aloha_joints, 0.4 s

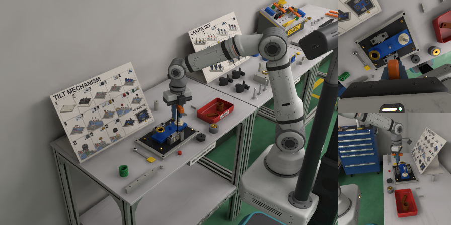R joints -24 13 106 0 61 -129, 487 188 138, 0 0 -100, -45 -89 0, 17. Torso joints 404. Camera -320 1263 1081, 51 -64 -57, -78 -62 0
[-0.414, 0.218, 1.855, 0.000, 1.064, -2.260, 0.16, 0.404]

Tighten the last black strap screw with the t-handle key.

[-0.412, 0.212, 1.866, 0.000, 1.057, -1.352, 0.00, 0.404]
